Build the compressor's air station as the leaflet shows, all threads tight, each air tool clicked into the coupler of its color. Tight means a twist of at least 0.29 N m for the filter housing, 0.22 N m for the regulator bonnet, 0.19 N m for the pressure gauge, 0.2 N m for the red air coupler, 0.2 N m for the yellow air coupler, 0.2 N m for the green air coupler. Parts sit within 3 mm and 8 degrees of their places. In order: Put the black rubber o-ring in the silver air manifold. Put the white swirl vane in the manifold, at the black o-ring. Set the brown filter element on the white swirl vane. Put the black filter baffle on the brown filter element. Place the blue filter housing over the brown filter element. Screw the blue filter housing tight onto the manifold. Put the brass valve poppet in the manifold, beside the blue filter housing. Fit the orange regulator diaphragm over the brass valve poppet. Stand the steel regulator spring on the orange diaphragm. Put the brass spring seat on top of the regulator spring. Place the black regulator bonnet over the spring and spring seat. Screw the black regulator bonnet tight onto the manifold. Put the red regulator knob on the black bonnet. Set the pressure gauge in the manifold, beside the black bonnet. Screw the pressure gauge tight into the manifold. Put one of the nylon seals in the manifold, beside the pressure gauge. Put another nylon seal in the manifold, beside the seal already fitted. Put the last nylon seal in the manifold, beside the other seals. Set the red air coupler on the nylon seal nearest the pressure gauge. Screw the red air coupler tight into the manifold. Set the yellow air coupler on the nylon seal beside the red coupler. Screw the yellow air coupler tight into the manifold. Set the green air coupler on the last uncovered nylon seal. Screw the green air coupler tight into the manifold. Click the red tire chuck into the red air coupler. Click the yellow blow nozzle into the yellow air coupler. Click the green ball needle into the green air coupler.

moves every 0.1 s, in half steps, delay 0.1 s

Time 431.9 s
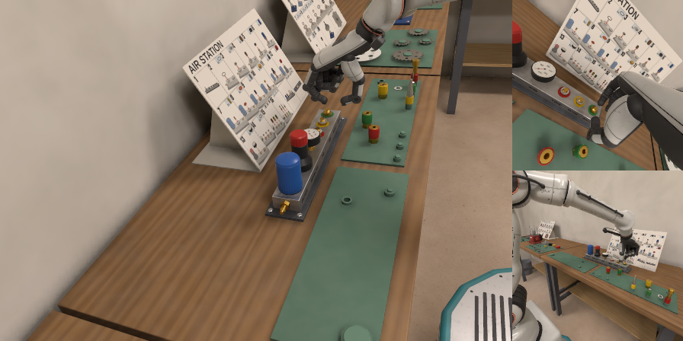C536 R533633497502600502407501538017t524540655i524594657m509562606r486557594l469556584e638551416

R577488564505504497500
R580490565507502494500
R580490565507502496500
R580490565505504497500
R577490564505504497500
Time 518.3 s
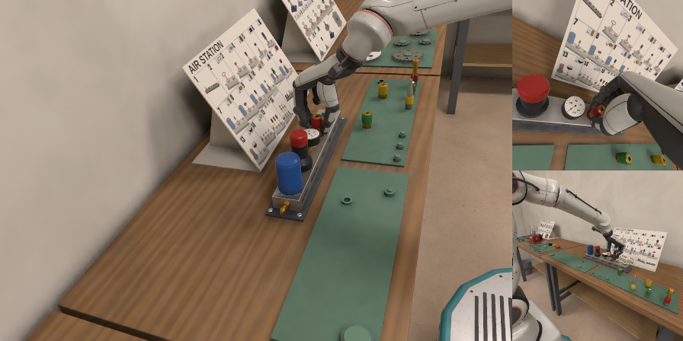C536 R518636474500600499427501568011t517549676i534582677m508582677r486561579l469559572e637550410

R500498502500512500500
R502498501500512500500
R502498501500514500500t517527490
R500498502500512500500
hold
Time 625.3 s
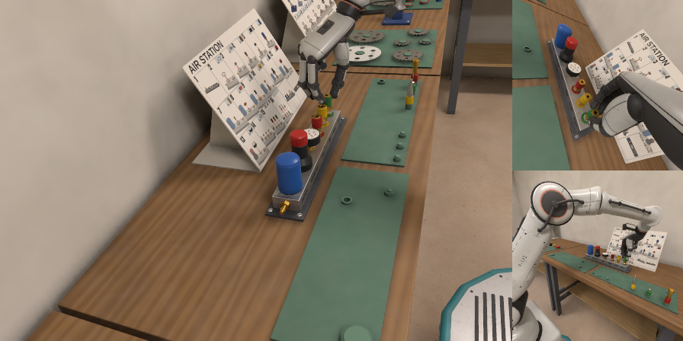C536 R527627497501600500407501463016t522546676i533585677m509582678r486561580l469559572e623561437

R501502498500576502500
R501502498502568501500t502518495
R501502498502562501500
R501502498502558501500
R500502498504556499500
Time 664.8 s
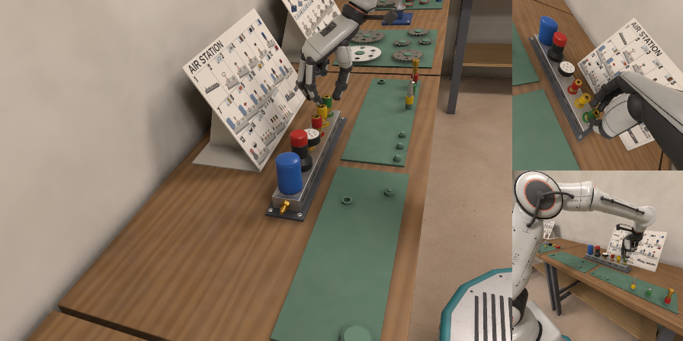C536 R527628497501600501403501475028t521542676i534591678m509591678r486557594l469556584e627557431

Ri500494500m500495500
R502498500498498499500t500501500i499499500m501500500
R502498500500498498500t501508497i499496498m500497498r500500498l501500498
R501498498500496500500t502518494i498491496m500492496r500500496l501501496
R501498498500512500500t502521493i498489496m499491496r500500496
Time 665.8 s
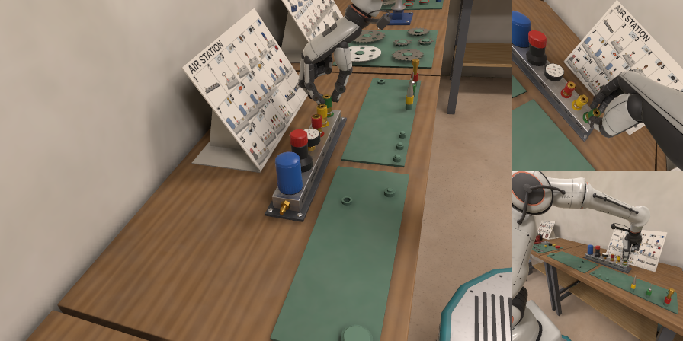C536 R527628497502600499401502511016t521548675i534584677m509585677r486557586l470558577e630555426

R501496498504556501500r499501496l500501497
R501496498504554499500
R501498498504552499500t503522493i498489497m499490496r500501497l500501498
R501498498504552499500t503520494r500502498l500501498
R501498498502552500500
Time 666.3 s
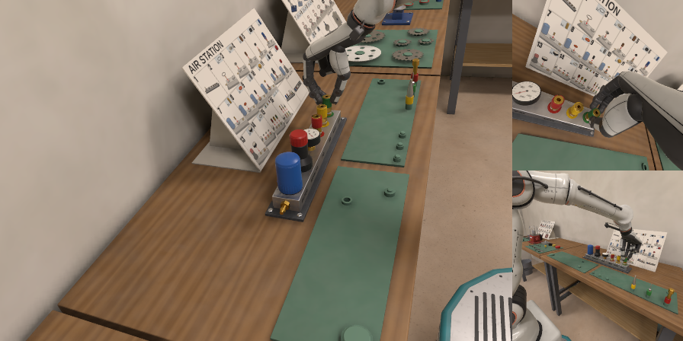C536 R527628497501600499419501559015t521548676i534584678m508585677r486559581l469559573e636551416

R500498498502554500500t503518494i498490496m500491496r499502499
R500498498501554498500
R502498500501556498500t503516495i498492497m500492497
R500498500501564498500
R500498500501570498500t502515496
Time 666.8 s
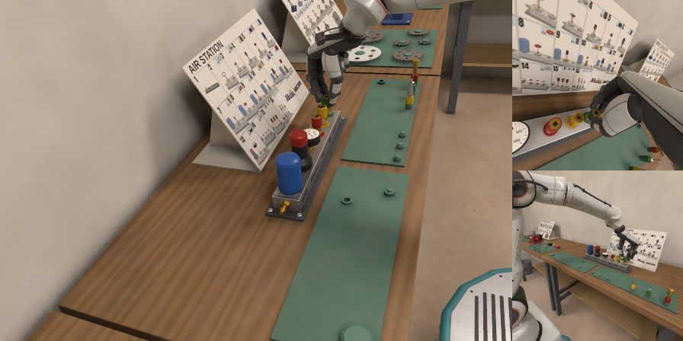C536 R527628497499600498460501592016t521548676i534584678m509585677r485560580l469560572e634551414

R500498500501554498500t501507498i499496499m500497499
R502498500501526496500t499500500i501500500m500501500
R502498500501508496500t500499500i500501500
R502498500500504498500t500499500i500502500m500502500
R502500500500478500500t500498500i500502500m500502500
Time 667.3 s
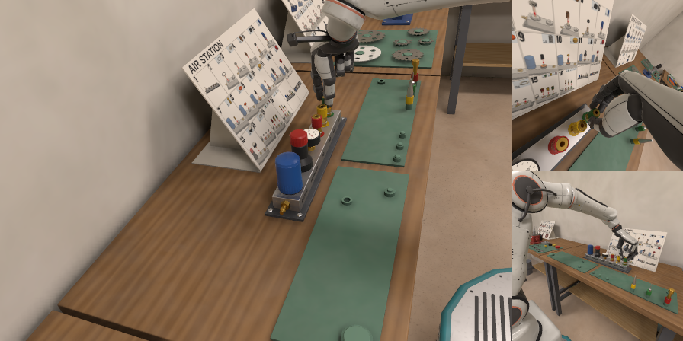C536 R527628498500600499492501600019t521546676i534586678m509587678r485560580l469560572e626553416

R504500499500442500500t500497500i500503500m500503500
R504496499500426500500
R504496499500432502500i500503500r500499502l500499502
R504498499499440502500m500501500r500498506
R504498501499444502500t501499500i500502500r500499505l501496505
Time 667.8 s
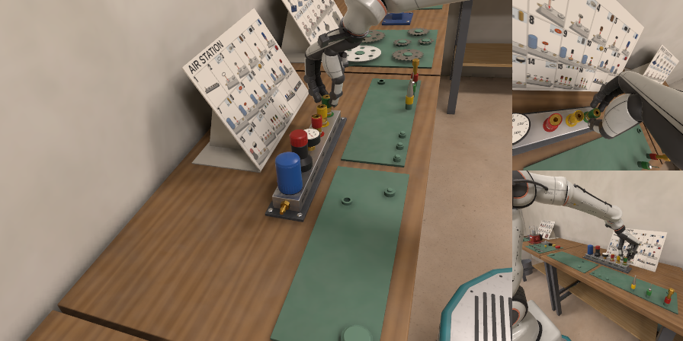C536 R527628497502600500444502583026t520543676i534590678m509590678r485560581l468559573e634551414

R502498501499446502500m500501500r500498509l501497508
R502496501499448504500i499501500l501498507
R502496501499448504500r500499507l501500505
R502498501499448502500r500500503
R502498500499446502500r500500502l501500502
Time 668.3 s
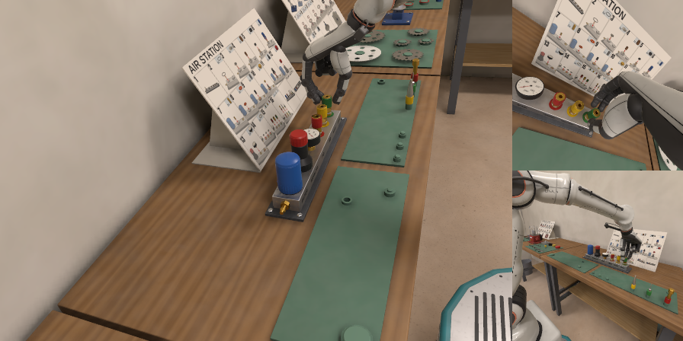C536 R527628497502600500411502545028t521542676i533591678m509591678r486557592l469556583e635551417

R500498500499444502500r500500501
R502498501499442502500
R502500501496436501500l500500501
R502498501496430501500
R500500500498436500500t500503500i500496500m500496500
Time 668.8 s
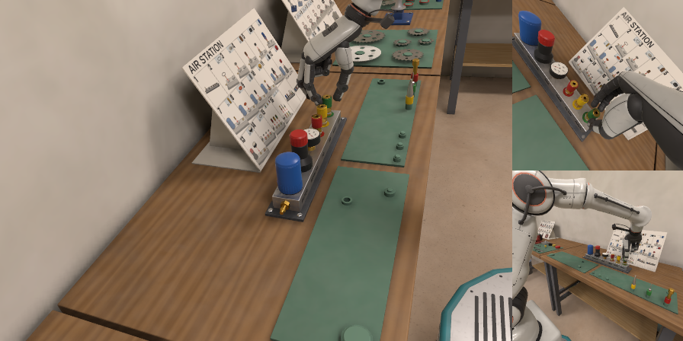C536 R527628497501600501401501490028t521542676i533591678m509591678r486557594l470555584e630555427

R500500500498462500500i500495500m500495500
R500500498496486499500t500503500i500495500m500495500
R502498500498496499500t500503501i500495500m500495500
R502498500498498500500t500499500i500499500m500499500
R501498498500498500500t501510497i499495498m500496498r500500498l501500498
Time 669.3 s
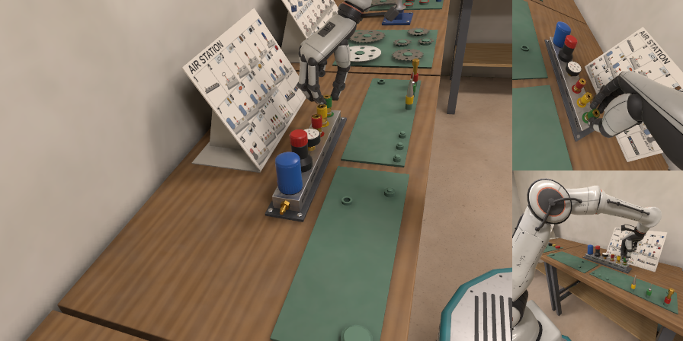C536 R527628497501600501406501465020t521545677i534585678m509585678r486557594l469555585e624560435

R502500500500498500500t502520493i498491496m500492495r500500496l501501496
R502498500500498500500t502523493i498489496m500490495r500500496
Rt502523492m499490495r500500496l501501496
Ri498489496r500500496l501501497
Rt502524492i498488496m499488495r500501496l501501497
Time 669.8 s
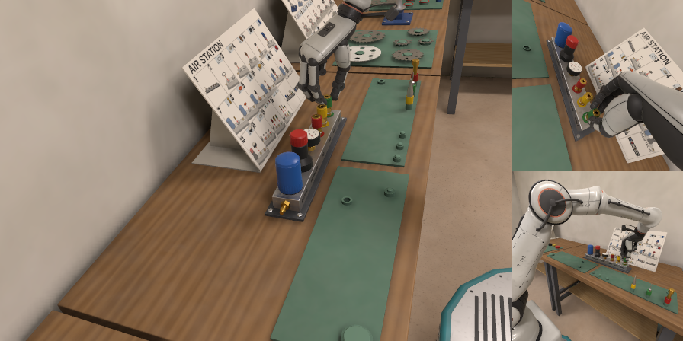C536 R527628497501600500407501464016t522547676i533584677m508584677r486557589l470557580e624560436

R501496498500510500500r500501496l500501497
R501496498500538500500m500489496r500501496l500501497
R501498498500564500500
R501496498502570500500t502522493m500490496r500501496l500501497
R501496498502566501500
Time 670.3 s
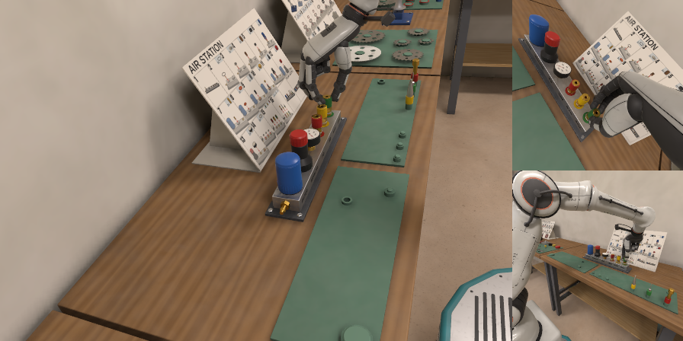C536 R527628497502600499400502496015t521548676i533584677m508584677r486558583l470558575e628556430

R501498498502560501500
R501498498502556501500t502521493i498490497m500491496r499502498l500500499
R501498498504556499500t502520494
R501498498504554499500r499502499
R501498498502552500500t502519494
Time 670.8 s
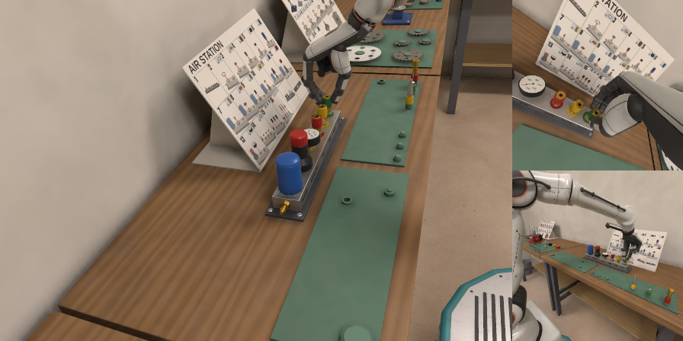C536 R527628497501600499413501549016t521547676i533584678m508584677r486560579l469559572e635552418

R501498498502552500500
R501498498501554498500t502518494
R501498498501554498500m500491497
R501498498501556498500t501517495
R501498498501564498500
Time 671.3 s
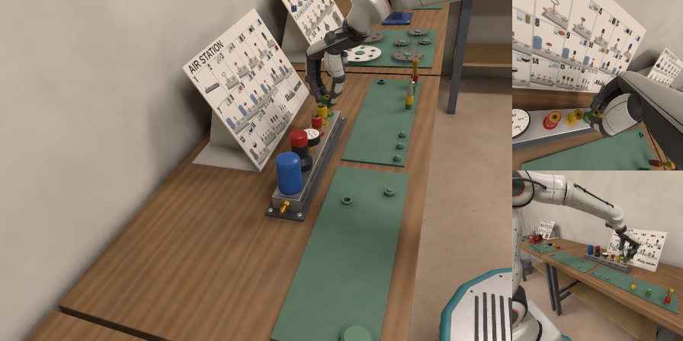C536 R527628497500600498447501585016t521548676i533585678m509585677r485561579l469559572e635551414

R500500498501572498500i498490497m500491496
R500498498501558498500t501508497i499495498m500496498
R501498498501532496500t501500500i500501500m499500500
Rt501499500m500501500
R502498500500504498500t500499500i500502500m500501500
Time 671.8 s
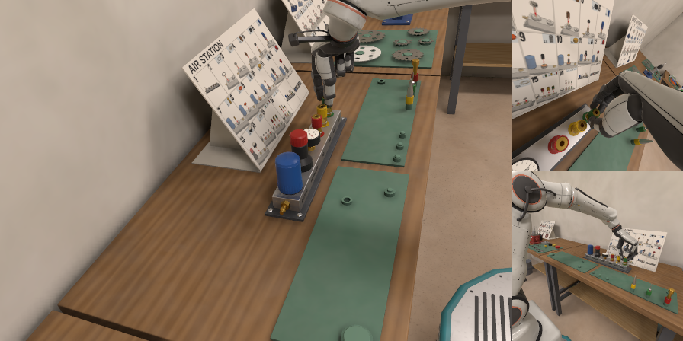C536 R527628497500600499491501600018t521546676i534586678m508586678r485561579l469559572e627553416

R502500500500484498500t500498500i500502500m500502500
R502500500500448498500t500498500i500502500m500502500
R504498499500428500500t500497500i500502500m500503500
R504496499500430502500t500499500
R502496500499438504500t500499500i500502500m500503500r500497504l500500503
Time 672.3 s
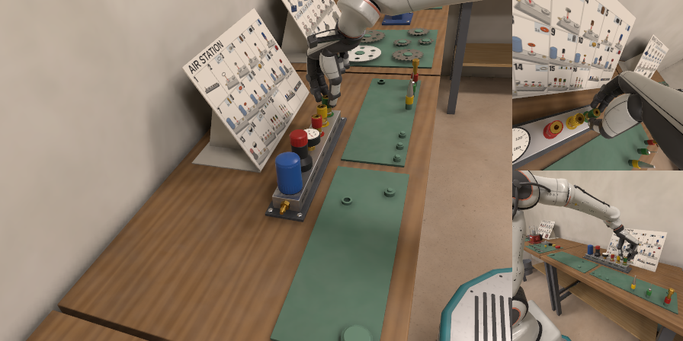C536 R527628497502600499455502589025t521543676i534589678m508589678r485561579l469559572e632552415

R502496501499444504500r500497509l500499505
R504498501499448502500t500499501r500498506l501497508
R504498501499446502500i500501500r500500503l501498505
R502496501499446502500r500500503l500500504
R502496501499448502500l501500502
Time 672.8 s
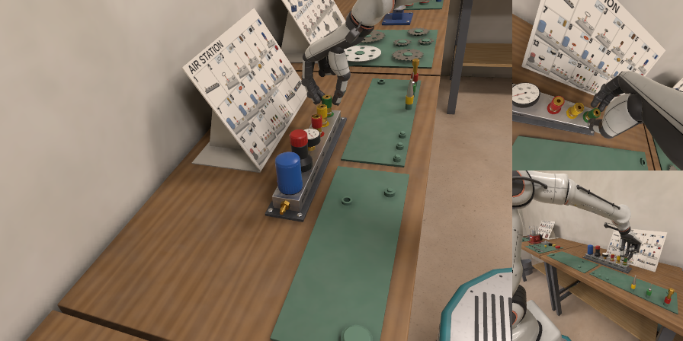C536 R527628497502600500416502555028t521542677i534591678m508592678r486558587l469556580e636551416

R502498501499446502500r500500503l501500502
R502498501499444502500r500500503l501500502
R500500502497444503500r500500503l501500502
R500500500496440501500r500500503l501499501
R502500501496432501500l501499501
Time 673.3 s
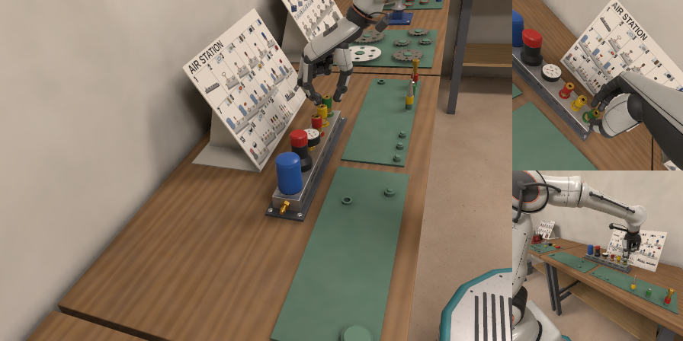C536 R527628497501600501400501505028t521542677i534591678m508592678r486558592l470557584e632554424

R502498500496432501500t501504500i500497500m500497500
R502498501498454500500t501506500i500495500m500495500
Rt501506500i500495500m501495500
R502498500498496499500t500501500i500495500m501495500
R500500498498496499500t500505498i500498499m500499499
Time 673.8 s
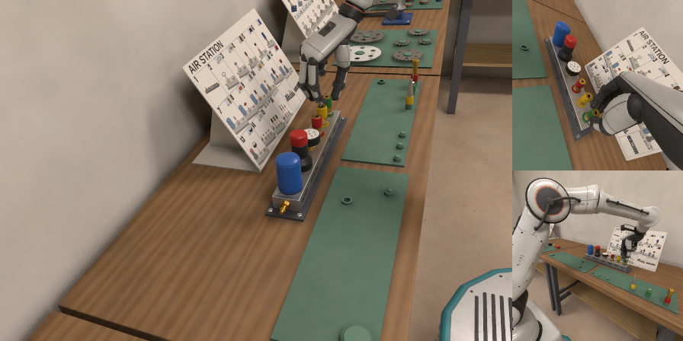C536 R527627497501600501406501466020t521546677i534587678m509587678r486557594l470556584e624559435

Rt501513496i499495498m499495497r500500497l500500497
R502500500498504500500t502521493i498493497m499493496r500500496l501500496
R501498498500532502500t502521493r500500496
R501498498500560500500t502522493i498492497m500492497r500500496l501501496
R501496496502570500500t502523492i499490497m500492497r500500496
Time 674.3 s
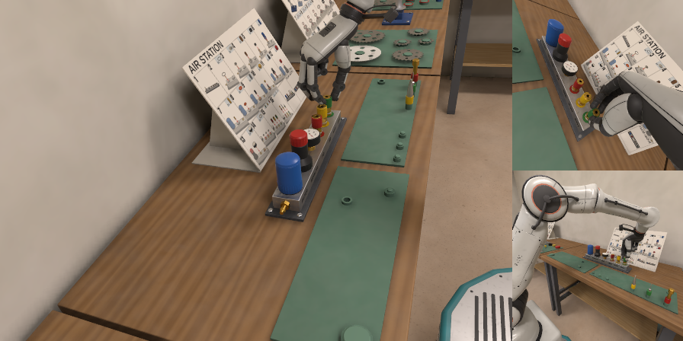C536 R527628497501600500402501480016t521548676i533586677m508585677r486557589l470556581e625559433

R499496496502566501500r500501496l501501497
R501496498502562501500r500501496l500501497
R500496498502560501500i498491497r500501496l500501497
R499496496504556501500
R499496496504552499500t503522493r500501497l500501497
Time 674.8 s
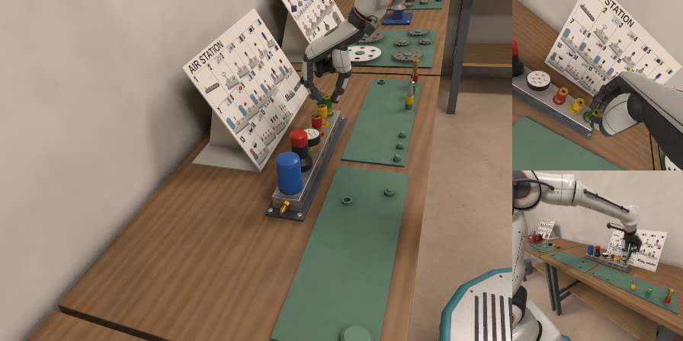C536 R527628497501600498408502539016t521548676i534585677m509585677r486558583l470558575e634552420

R500498498502552500500
R500498498502552500500t503521493i498491497r499502498l500501498
R500498498504552499500
R500498498504552499500
R500498498501554498500t503520494i498492497r500502499
